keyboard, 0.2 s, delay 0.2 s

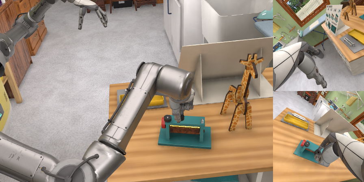R 90 603 737, 1 100 0, 34 0 94, 5, tips 17 42 131, 15 78 135, 7 48 68, -11 47 60. L -256 492 1343, 0 100 0, -98 0 -17, 104, tips 9 10 133, 25 -112 135, 6 -113 135, -11 -113 131. Camera 758, -5 55 83, 100 8 0

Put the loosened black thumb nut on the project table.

R> a19 f10 s7 x5
